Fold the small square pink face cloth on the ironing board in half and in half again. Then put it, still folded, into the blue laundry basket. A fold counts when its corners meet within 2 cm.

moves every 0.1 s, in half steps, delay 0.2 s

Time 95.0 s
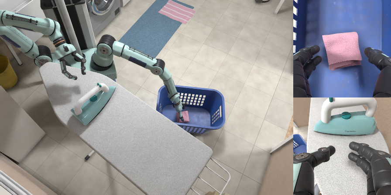C559 R406765448547564440421501439033t500472676i515526678m485527678e286722509 L585992504537592487497488401110t500567677i515435678m485435678e521849528

L492510497507502501500t500502500i500498500m500498500
L492512493512502503500t500504500i500496500m500496500
L496510487514500502500
L501506488513500500500
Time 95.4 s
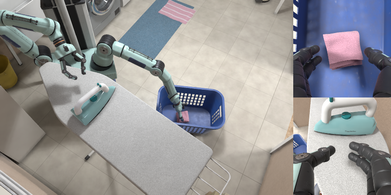C559 R406765448547564440421501439033t500472676i515526678m485527678e286722509 L584994504537593490496491400112t500568677i515434678m485434678e520850526

L497508488513500500500
L497510490513500498500
L498514492510500497500
L498518496506500499500
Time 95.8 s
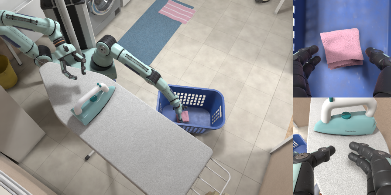C559 R406765448547564440421501439033t500472676i515526678m485527678e286722509 L583995502536593499496500400117t500571677i515431678m485431678e512855509

L498518496
L499514498
hold
hold
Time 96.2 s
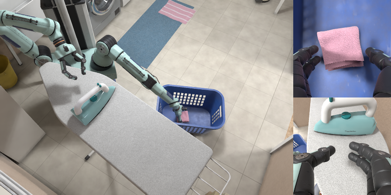C559 R406765448547564440421501439033t500472676i515526678m485527678e286722509 L583999501536593502496503400117t500571677i515431678m485431678e505863504

hold
hold
Lt500494500i500502500m500502500
Lt500492500i500506500m500506500
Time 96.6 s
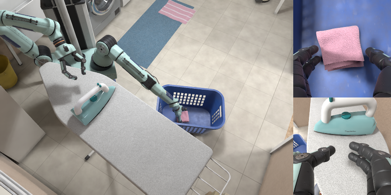C559 R406765448547564440421501439033t500472676i515526678m485527678e286722509 L583999501536593502496504400117t500571677i515431678m485431678e504864505

Lt500493500i500509500m500509500
Lt500493500i500510500m500510500
Lt500494500i500504500m500504500
Li500504500m500504500
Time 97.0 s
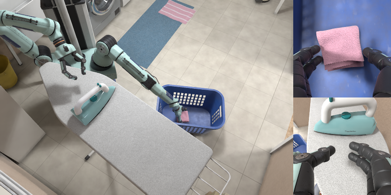C559 R406765448547564440421501439033t500472676i515526678m485527678e286722509 L583999501536593502496504400104t500564677i515438678m485437678e504864505

Lt500499501i500505500m500505500
Lt500490500i500513499m500513499
Lt500482499i500518499m500518499
Lt500484499
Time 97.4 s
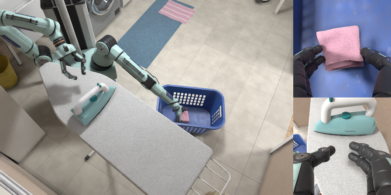C559 R406765448547564440421501439033t500472676i515526678m485527678e286722509 L583999501536593502496504400093t500559677i515444678m485443678e504864505

Lt500489498i500511499m500512499
Lt500494499i500509499m500509499
Li500507500m500507500
Lt500499501
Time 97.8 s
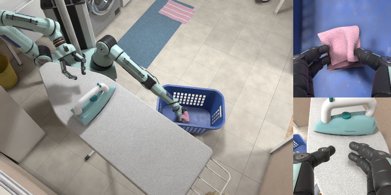C559 R406765448547564440421501439033t500472676i515526678m485527678e286722509 L583999501536593502496504400059t500542676i515460677m485460677e504864505

hold
L497500499
L493500499
L490500498
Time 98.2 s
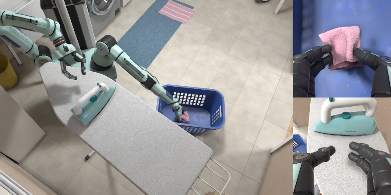C559 R406765448547564440421501439033t500472676i515526678m485527678e286722509 L583999501536593502496504400052t500540676i515466677m485465677e504864505

L490500498i500500501
L488500499
L490498498
L493500499m500501501
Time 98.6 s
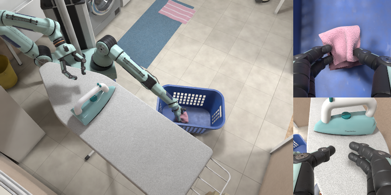C559 R406765448547564440421501439033t500472676i515526678m485527678e286722509 L581999501536593502496504400052t500540676i515466678m485465677e504863504

L496500500
hold
Li500501500
hold
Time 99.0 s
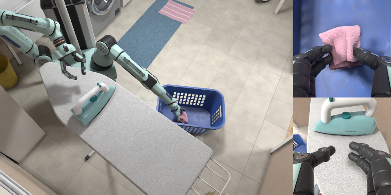C559 R406765448547564440421501439033t500472676i515526678m485527678e286722509 L580999500536593502496504400052t500540676i515466678m485466678e505861503

hold
Lt500502500i500498500m500498500
Lt500512501i500486501m500486501
Lt500525501i500470501m500471501
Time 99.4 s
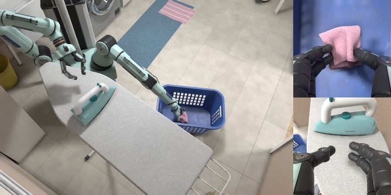C559 R406765448547564440421501439033t500472676i515526678m485527678e286722509 L580999500536593502496504400052t500540676i515467678m485466678e505861503

Lt500528500i500467500m500467500
hold
Lm500488498
Li500496499
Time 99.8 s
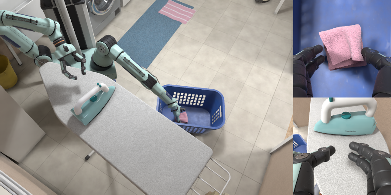C559 R406765448547564440421501439033t500472676i515526678m485527678e286722509 L580999500536593502496504400105t500565677i515438679m485437680e505861503

hold
hold
hold
hold
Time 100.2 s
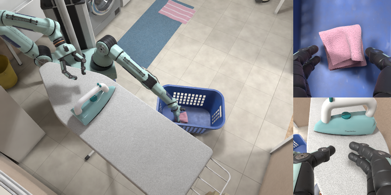C559 R406765448547564440421501439033t500472676i515526678m485527678e286722509 L580999500536593502496504400118t500571677i515431678m485430678e505861503

hold
hold
hold
hold
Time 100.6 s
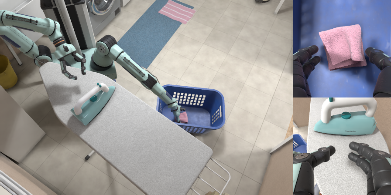C559 R406765448547564440421501439033t500472676i515526678m485527678e286722509 L580999500536593502496504400118t500571677i515431678m485430678e505861503

hold
L500484500t500494500i500503500m500504500
L500466500501498502500t500491500i500506500m500507500
L501458497501496502500t500488500i500509500m500510500
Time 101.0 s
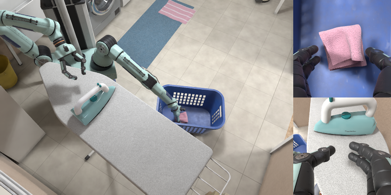C559 R406765448547564440421501439033t500472676i515526678m485527678e286722509 L580999501536593502496504400118t500571677i515431678m485430678e505861503

L499464498503494501500t500491500i500511500m500511500
L500474500503494501500i500512500m500511500
L501484497503494501500t500497500i500512500m500512500
L502492499504492500500t500496500i500512500m500512500
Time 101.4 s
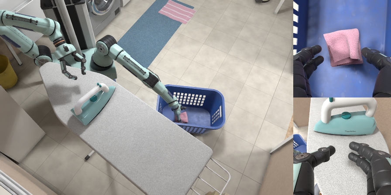C559 R406765448547564440421501439033t500472676i515526678m485527678e286722509 L580991500536593504499504400095t500559677i515441678m485441678e508852500

L502496495504490500500t500494500i500512500m500512500
L501498493504488500500t500492500i500512500m500512500
L503498492504488500500t500491500i500511500m500511500
L503498492504488500500t500490500i500505500m500505500
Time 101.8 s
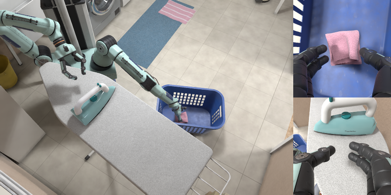C559 R406765448547564440421501439033t500472676i515526678m485527678e286722509 L580990500535593508506507400076t500554677i515455678m485455678e503853494

L502498495504488500500t500490500i500504500m500504500
L501498493504488500500t500498500i500501500m500501500
L503498492504488500500t500496499i500507499m500506499
L502500495504488500500t500498500i500502500m500501500
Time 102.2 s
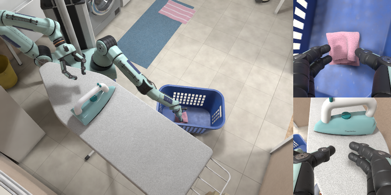C559 R406765448547564440421501439033t500472676i515526678m485527678e286722509 L581989498533593514515510402057t500542677i515463678m485463678e497859491

L500502496504490500500t500495500m500501500
L501504497503494501500t500498500i500499500m500501500
L499504498503496501500t500493499i500505499m500506499
L500502500t500498500i500499500m500499500
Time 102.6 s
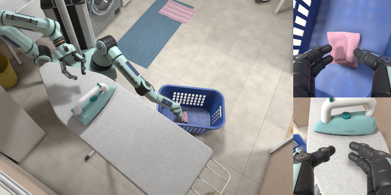C559 R406765448547564440421501439033t500472676i515526678m485527678e286722509 L581989497531593520523513403051t500539677i515466678m485465678e494864492

hold
hold
hold
L502512499
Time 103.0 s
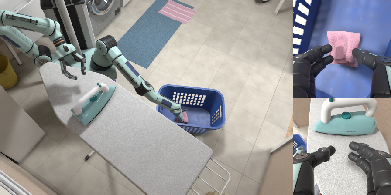C559 R406765448547564440421501439033t500472676i515526678m485527678e286722509 L581990497531593521524514404048t500536676i515466678m485465678e494866493

L503524501
L501530502
L503528501
L502524499
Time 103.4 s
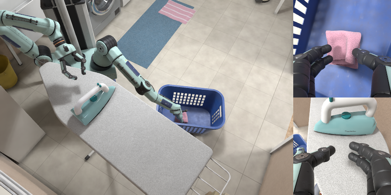C559 R406765448547564440421501439033t500472676i515526678m485527678e286722509 L581993497531593521524514404049t500537677i515465678m485465678e494869496

L500520500
L502512499
L500510500
hold
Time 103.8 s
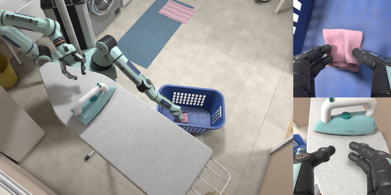C559 R406765448547564440421501439033t500472676i515526678m485527678e286722509 L581998497531593521524514404049t500537676i515465678m485465678e496876506

hold
hold
L500502500495500498500t500505500i500496500m500496500
L499502503492498497500t500510500i500493500m500493500
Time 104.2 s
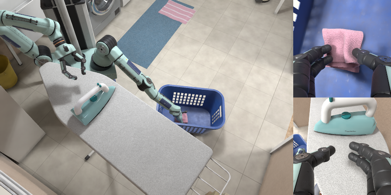C559 R406765448547564440421501439033t500472676i515526678m485527678e286722509 L581999497531593521524514404049t500537676i515465678m485465678e497878510

L496500506495496498500t500514500i500491500m500490500
L496502511497496499500t500513500i500493500m500490500
L495500509497496499500t500509500m500492500
L495500509m500494501
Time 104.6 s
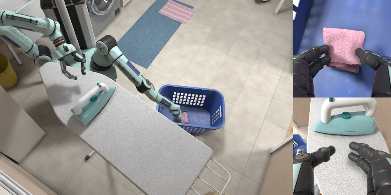C559 R406765448547564440421501439033t500472676i515526678m485527678e286722509 L581999498532593518526509404066t500546676i515458678m485458678e495875504

L498500505499498498500i500501500m500498501
L497502504t500495500i500504500m500504500
L498500501501500497500t500489499i500507499m500509499
Lt500483498i500511498m500513498
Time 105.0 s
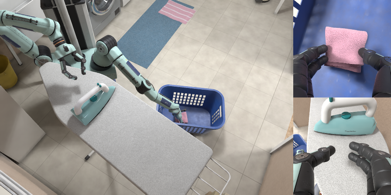C559 R406765448547564440421501439033t500472676i515526678m485527678e286722509 L580999499532593517528508404076t500552676i515456678m485452678e495873501

L500500500500500500500i500509499m500511499
Lt500493500
Lt500497501i500504501m500505501
hold
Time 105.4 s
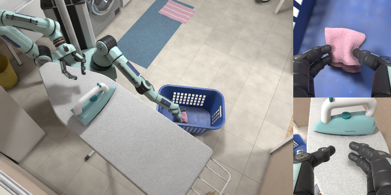C559 R406765448547564440421501439033t500472676i515526678m485527678e286722509 L580999499533593517528508404049t500537675i515466677m485464677e494873500

Lt500500501
L500504500m500502500
L498508501i500501500
L498508501
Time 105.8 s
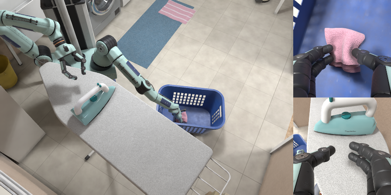C559 R406765448547564440421501439033t500472676i515526678m485527678e286722509 L580999499533593517528508404045t500536676i515469678m485467678e494873500

hold
hold
hold
L500500500t500501500
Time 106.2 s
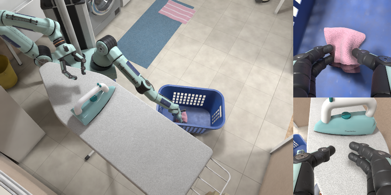C559 R406765448547564440421501439033t500472676i515526678m485527678e286722509 L580999499533593517528508404045t500536676i515469677m485468678e494874502

hold
hold
hold
hold
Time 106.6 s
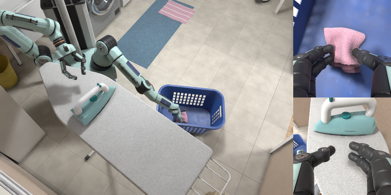C559 R406765448547564440421501439033t500472676i515526678m485527678e286722509 L580999499533593517528508404045t500536676i515469677m485468678e494874501

Lt500504501i500496501m500497501
Lt500517502i500481502m500482502
Lt500529501i500465501m500466501
Lt500534500i500464500m500464500
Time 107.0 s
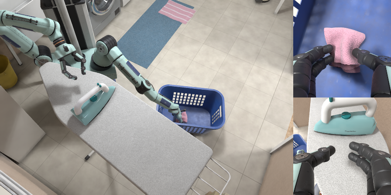C559 R406765448547564440421501439033t500472676i515526678m485527678e286722509 L580999499533593517528508404048t500538676i515468678m485467678e494874501

Lt500531497i500473498m500468497
Lt500524497m500484498
Lt500517497m500495499
Lt500510498i500498500m500501500
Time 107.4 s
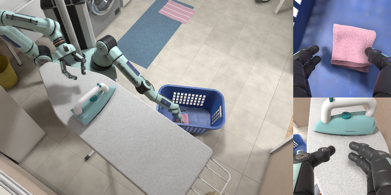C559 R406765448547564440421501439033t500472676i515526678m485527678e286722509 L580999499533593517528507404122t500573677i515430679m485427678e494874501

Lt500504498m500502500
Lt500500499
Lt500497500
Lt500495502
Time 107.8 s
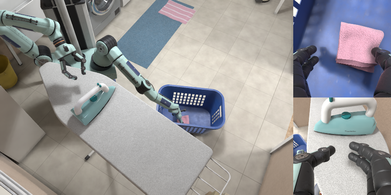C559 R406765448547564440421501439033t500472676i515526678m485527678e286722509 L580999499533593517528507404136t500585674i515427678m485426678e495874501

Lt500494502
Lt500493503
Lt500492502
Lt500492502
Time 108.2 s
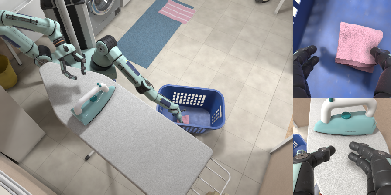C559 R406765448547564440421501439033t500472676i515526678m485527678e286722509 L580999499533593517528507404133t500582675i515427678m485426678e494874501

Lt500493502
Lt500494502
hold
L499496503
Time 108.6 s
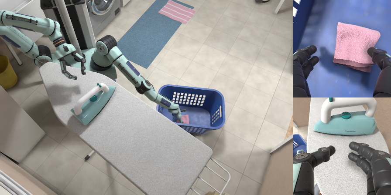C559 R406765448547564440421501439033t500472676i515526678m485527678e286722509 L580999499533593516528507404126t500575677i515427678m485426678e494874501

L500486504
L499472503t500497500
L500458500
L502440499500502500500t500501499
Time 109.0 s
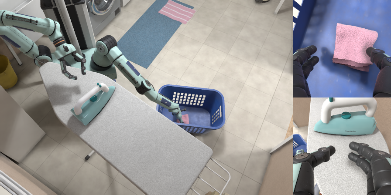C559 R406765448547564440421501439033t500472676i515526678m485527678e286722509 L580998500533593517528507404123t500572678i515427678m485426678e495872499

L502424499499504498500t500503499
L501410497499506498500e512398447
L501402497499506498500e506398453
L504398498499506498500t500501500e514388469
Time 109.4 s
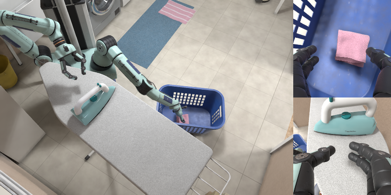C559 R406765448547564440421501439033t500472676i515526678m485527678e286722509 L581984499535593515526506404124t500573677i515427678m485426678e497856489

L504396498499506498500e522380485
L504396498499508498500e525374501
L501396497499508498500e521378507
L502394499499506498500e514380515
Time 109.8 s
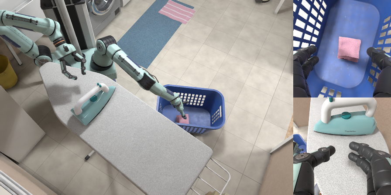C559 R406765448547564440421501439033t500472676i515526678m485527678e286722509 L581962499538592512520504402125t500574677i515427678m485426678e501831482

L500394500499506498500
L499392503499506498500
L499392503499508498500
L499392503499508498500
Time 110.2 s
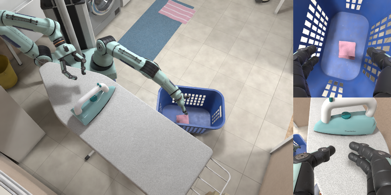C559 R406765448547564440421501439033t500472676i515526678m485527678e286722509 L581939498541591509515503401125t500574677i515427678m485426678e505804487

L498392501497506499500
L497398499497506499500
L498418501499504498500
L498446501499502498500
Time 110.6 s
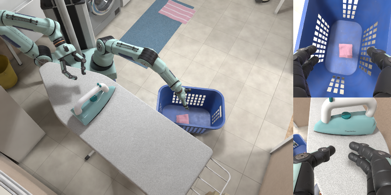C559 R406765448547564440421501439033t500472676i515526678m485527678e286722509 L581915498543590505509501400125t500574677i515427678m485426678e503781492

L500474500500502500500
hold
hold
hold
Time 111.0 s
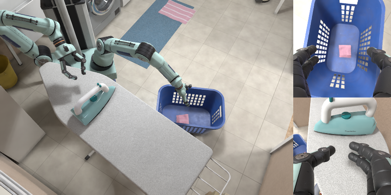C559 R406765448547564440421501439033t500472676i515526678m485527678e286722509 L581905498543590503507500400125t500574677i515427678m485426678e498771494

hold
hold
hold
hold
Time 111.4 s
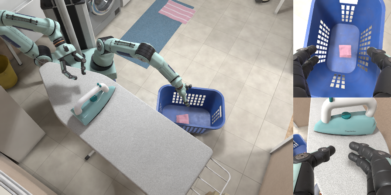C559 R406765448547564440421501439033t500472676i515526678m485527678e286722509 L581905498543590503507501400125t500574677i515427678m485426678e498771494

hold
hold
hold
hold
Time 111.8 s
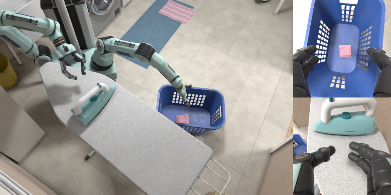C559 R406765448547564440421501439033t500472676i515526678m485527678e286722509 L581905498543590503507501400125t500574677i515427678m485426678e498771493

hold
hold
hold
hold
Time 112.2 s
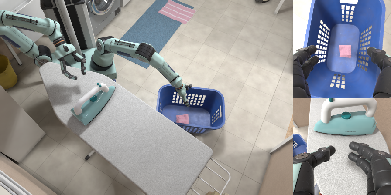C559 R406765448547564440421501439033t500472676i515526678m485527678e286722509 L581905498543590503507501400125t500574677i515427678m485426678e498771493

hold
hold
hold
hold
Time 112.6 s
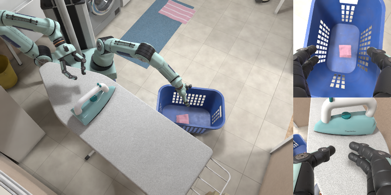C559 R406765448547564440421501439033t500472676i515526678m485527678e286722509 L581905498543590503507501400125t500574677i515427678m485426678e498771493

done
